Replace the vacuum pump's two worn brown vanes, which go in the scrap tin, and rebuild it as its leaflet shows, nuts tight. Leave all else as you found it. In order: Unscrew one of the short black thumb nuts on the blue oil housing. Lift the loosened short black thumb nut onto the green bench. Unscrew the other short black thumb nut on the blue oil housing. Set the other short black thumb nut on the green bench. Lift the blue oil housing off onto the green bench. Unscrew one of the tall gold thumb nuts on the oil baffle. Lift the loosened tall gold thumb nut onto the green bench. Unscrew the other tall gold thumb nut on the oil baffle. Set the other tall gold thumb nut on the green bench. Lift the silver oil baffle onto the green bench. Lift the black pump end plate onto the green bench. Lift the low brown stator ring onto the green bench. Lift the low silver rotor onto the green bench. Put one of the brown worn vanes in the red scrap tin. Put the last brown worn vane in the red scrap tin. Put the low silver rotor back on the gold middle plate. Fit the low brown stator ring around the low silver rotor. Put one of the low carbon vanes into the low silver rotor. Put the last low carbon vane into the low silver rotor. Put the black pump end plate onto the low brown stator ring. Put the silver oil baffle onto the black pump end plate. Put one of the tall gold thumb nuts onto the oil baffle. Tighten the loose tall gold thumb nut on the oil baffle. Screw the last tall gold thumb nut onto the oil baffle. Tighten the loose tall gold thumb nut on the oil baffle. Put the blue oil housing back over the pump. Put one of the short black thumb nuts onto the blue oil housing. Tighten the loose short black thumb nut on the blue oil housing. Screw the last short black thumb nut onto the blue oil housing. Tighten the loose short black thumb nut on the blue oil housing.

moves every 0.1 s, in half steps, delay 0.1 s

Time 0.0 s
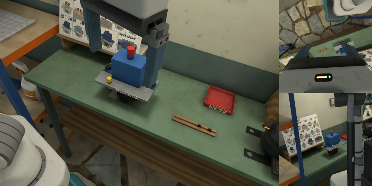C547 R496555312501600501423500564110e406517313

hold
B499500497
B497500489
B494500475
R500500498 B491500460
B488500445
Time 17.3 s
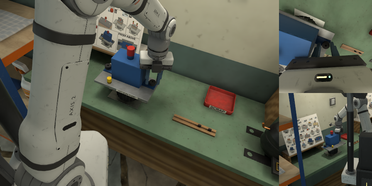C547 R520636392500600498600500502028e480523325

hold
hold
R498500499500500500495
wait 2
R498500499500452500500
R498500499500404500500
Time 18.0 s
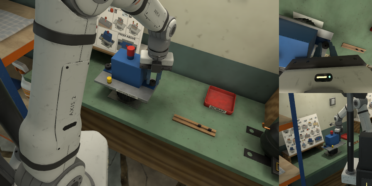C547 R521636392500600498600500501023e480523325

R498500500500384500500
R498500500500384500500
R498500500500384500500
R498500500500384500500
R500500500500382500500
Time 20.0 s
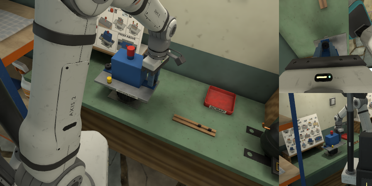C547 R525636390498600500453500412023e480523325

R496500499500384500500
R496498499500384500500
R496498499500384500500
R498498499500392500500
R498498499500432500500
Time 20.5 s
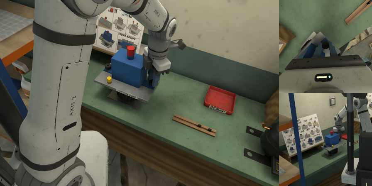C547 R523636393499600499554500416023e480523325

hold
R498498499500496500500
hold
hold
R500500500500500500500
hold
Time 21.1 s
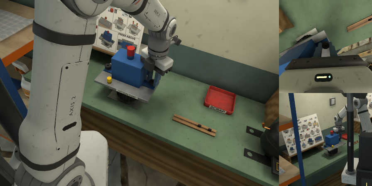C547 R523636393499600499570500429023e480523325

hold
hold
R500500500500500500514
R500500500500500500509
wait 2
R500498500500504500500
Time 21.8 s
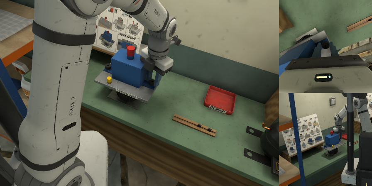C547 R523636393499600499570500429032e480523325

R498498499500540500500
R498498499500584500500
R498500499500608500500
R500500500500614500500
R500500500500616500500
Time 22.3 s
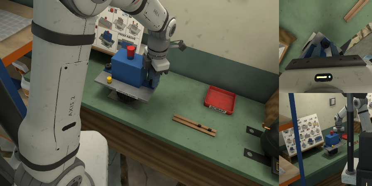C547 R524635392499600499527500404032e480523325

R502500500500616500500
R500500500500616500500
R500500500500616500500
R500500500500614502500
R500500500500614502500
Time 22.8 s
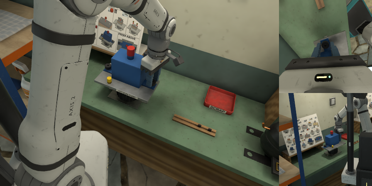C547 R525636390499600501429500429032e480523325

R500500502500616500500
R499500502500616500500
R498500500500616500500
R500500500500616500500
R500498500500614500500
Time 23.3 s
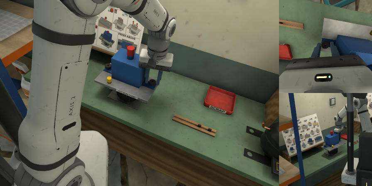C547 R523636388500600502404500527032e480523325

R500498500500614502500
R500498500500616502500
R500500500500616500500
R500500500500614500500
R500500500500614500500
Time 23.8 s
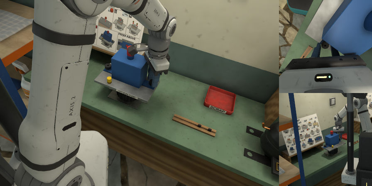C547 R521636388501600501476499597032e480523325

R500498500500616500500
R500500500500616500500
R500500500500616500500
R500500500500616500500
R500500500500614500500
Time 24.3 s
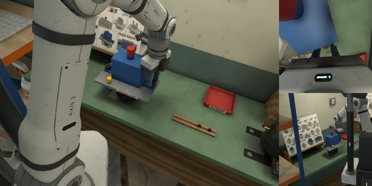C547 R520636391501600499573500569032e480523325

R500500500500612500487
R500500500500578500500
R500500500500532500500
hold
R498500500500500500500
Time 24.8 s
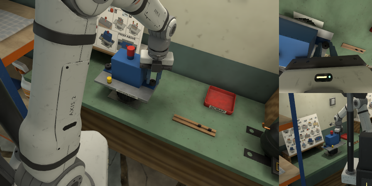C547 R521636392500600498600500499024e480523325

hold
R498500500500500500495
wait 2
R498500500500452500500
R498500499500406500500
R500500498500386500500
R500500498500384500500
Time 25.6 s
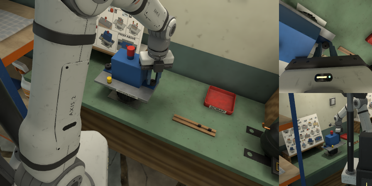C547 R520636392501600499595499531023e480523325

R500500500500384500500
R500498500500384500500
R500500500500384500500
R500500500500386500500
R502500501500386500500
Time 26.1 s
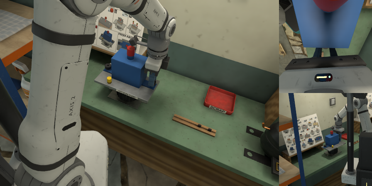C547 R520636389502600500519499598023e480523325

R502500501500384500500
R502500501500384500500
R502500501500384500500
R502500501500384500500
R501498504500384500500
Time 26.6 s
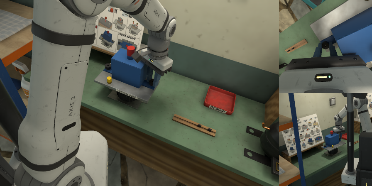C547 R522636387500600501424499565023e480523325

R501498504500386500500
R500498502500386500500
R500498502502384500500
R500500502502384500500
R500498502500384500500
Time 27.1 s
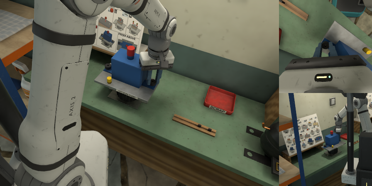C547 R525635388499600501406499466023e480523325

R499498502500384500500
R499498502502384500500
R498498500500384500500
R498498500500386500500
R496498501500386500500
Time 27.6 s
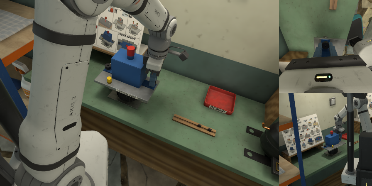C547 R525635391499600499484499401023e480523325

R496498501500384500500
R496498499500392502500
R498498499500432502500
R498498499500474500500
hold
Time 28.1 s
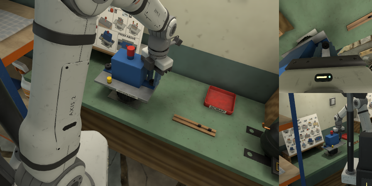C547 R523635393499600499568499427023e480523325

hold
R498498499500502500514
R498498499500502500509
hold
hold
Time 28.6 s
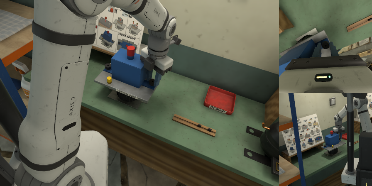C547 R523635393500600499570499428032e480523325

R500502500500508502500
R500500500500546502500
R500500500500590500500
R502498500500612500500
R502500500500614500500
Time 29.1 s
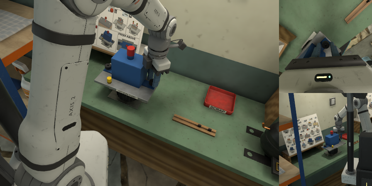C547 R524635392499600499533500406032e480523325

R500500500500614500500
R498500500498616500500
R500498500500616500500
R502500500500616500500
R500500498500614500500
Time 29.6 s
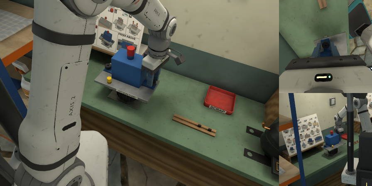C547 R525635390499600501434500425032e480523325

R500500500500614500500
R500500500500616500500
R500500500500616500500
R500500500500616502500
R500500500500614502500
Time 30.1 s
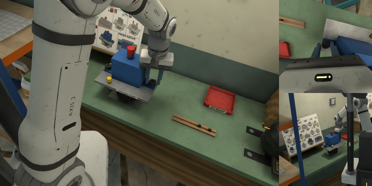C547 R524635388500600502402500520032e480523325

R500500500500614500500
R498500500500616500500
R498500500500616500500
R500500500500616500500
R502500500500614500500
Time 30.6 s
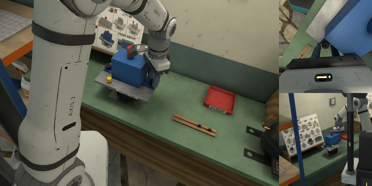C547 R521635388501600501470499595032e480523325

R502500500500614500500
R500500500500616500500
R500500500500616500500
R500500500500616500500
R500498500500616500500
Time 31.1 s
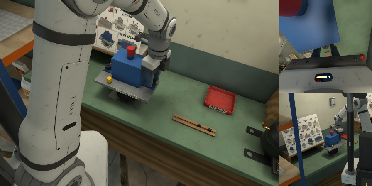C547 R520636390502600499568500573032e480523325

R500498500502614500500
R500500500502606500487
R500500500500568500500
R500500500500526500500
R498500500500504500500
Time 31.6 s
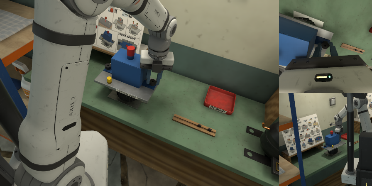C547 R521635392500600498600500499024e480523325

hold
hold
R500500500500500500495
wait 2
R500500500500452500500
R500500500500406500500
R500500500500386500500
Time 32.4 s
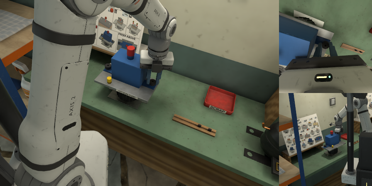C547 R521635392501600499599500511023e480523325

R500498500500386500500
R500498500500384500500
R500498500500384500500
R500498500500384500500
R500498500500386500500
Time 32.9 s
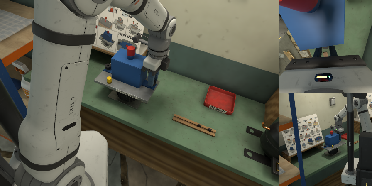C547 R520635389501600500540500592023e480523325

R500498500500386500500
R500500502500384500500
R500500502500384500500
R500500502500384500500
R500500502500384500500
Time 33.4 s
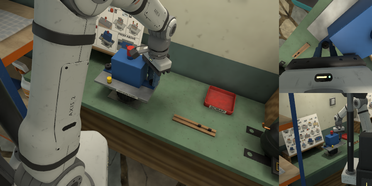C547 R522635387501600501440500580023e480523325

R500498502500384500500
R500498502500386500500
R500498502500386500500
R500498502500384500500
R500498502500384500500
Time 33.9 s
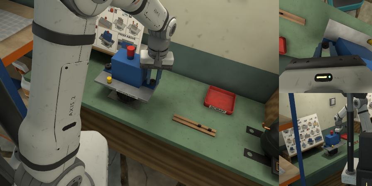C547 R524635388500600501401500487023e480523325

R500498502500384500500
R500498502500384500500
R500498502500384500500
R500498502500386500500
R500498502500386500500
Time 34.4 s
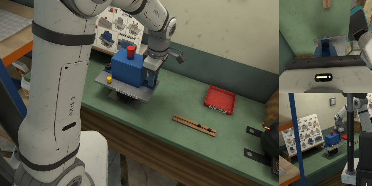C547 R525635391499600500463500407023e480523325

R500498502500384500500
R500498500500384500500
R500498500500392500500
R500498500500432500500
R500498500500474500500
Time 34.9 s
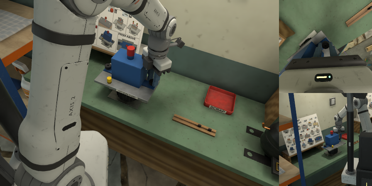C547 R523635393499600499561500421023e480523325

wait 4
R500496500
hold
hold
R500496500500500500515
R500496500500500500509
hold
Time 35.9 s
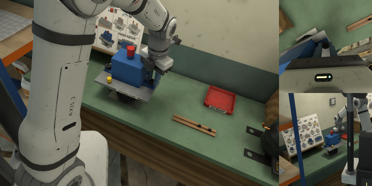C547 R523635393499600499570500429023e480523325

hold
R500500500500526500500
R500500500500572500500
R500500500500604500500
R500500500500614500500
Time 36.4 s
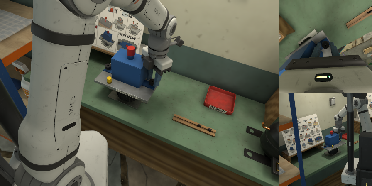C547 R523635393499600499551500414032e480523325

R500500500500616500500
R500500500500618500500
R500500500500618500500
R500500500500616500500
R500500500500616502500
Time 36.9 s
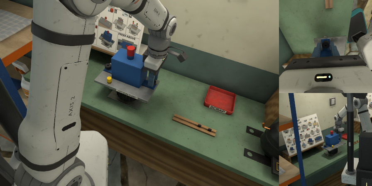C547 R525635390499600501450500414032e480523325

R500500500500618502500
R500498500500618500500
R500498500500616500500
R500500500500616500500
R500500500500616500500
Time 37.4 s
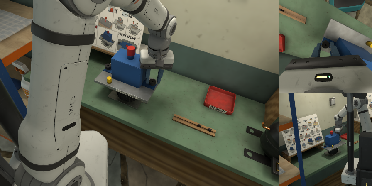C547 R524635388500600502400500502032e480523325

R500500500500616500500
R498500500500618502500
R500500498500618502500
R502500500500616500500
R502500500500616500500
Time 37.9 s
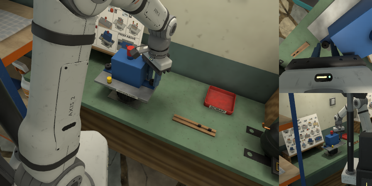C547 R521635388501600501454499589032e480523325

R500500500500616500500
R500500498500616500500
R500500498500618500500
R500500500500592500487
R500500500500546500500
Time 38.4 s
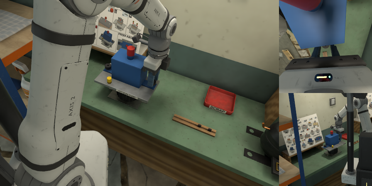C547 R520635390502600500556499583032e480523325

hold
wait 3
R500498500500500500495
hold
hold
R499498502500454500500
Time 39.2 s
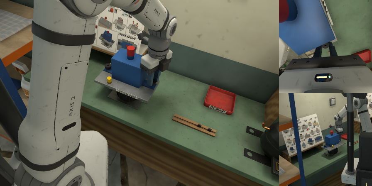C547 R520635390501600499572500570023e480523325

R499498502500408500500
R499500502500390500500
R498498500500388500500
R498498500500388500500
R498498500500388500500
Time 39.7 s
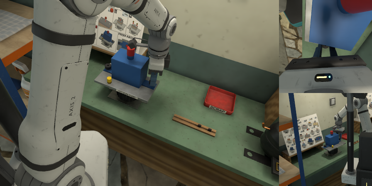C547 R521635388502600501497499600023e480523325

R498498500500386500500
R498496500500386500500
R498496499500388500500
R498498499500388500500
R500498500500388500500
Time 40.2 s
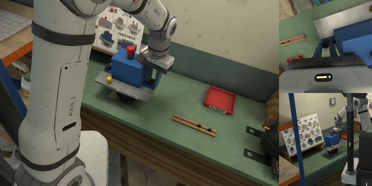C547 R523635388500600502413499549023e480523325

R500498500500388500500
R500496500500388500500
R500496500500388498500
R500498500500388498500
R502498500500388500500
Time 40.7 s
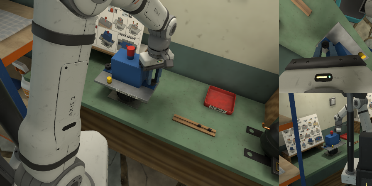C547 R525635389499600501413499451023e480523325

R502498500500388500500
R502498500500388500500
R502500500500388500500
R501500498501390498500
R501500498501390498500
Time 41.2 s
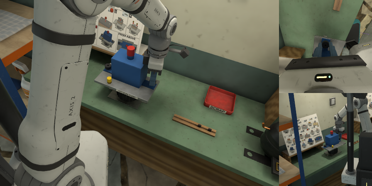C547 R524635392498600499497499400023e480523325

R502498500500396500500
R500496500500432500500
R500496500
R500496500
hold
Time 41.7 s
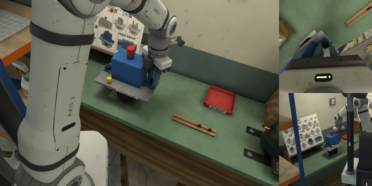C547 R523634392499600499554500416023e480523324

hold
hold
hold
R500502500
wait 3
R500482500
R502464500
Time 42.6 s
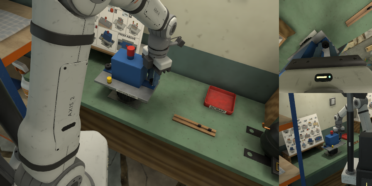C547 R523634392499600499554500416023e480523324

R504444501
R506436500500502500500
R508444498500510500500
R510464491500520500500
R517492487498534500500
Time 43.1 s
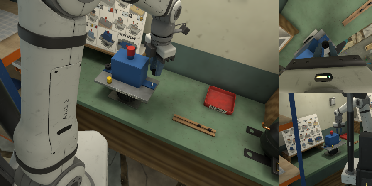C547 R524621392499600499551500414023e477521319

R524522481498546500500
R531558478500560500500
R534584473500570500500
R537600474500572500500
R536608478500568498500
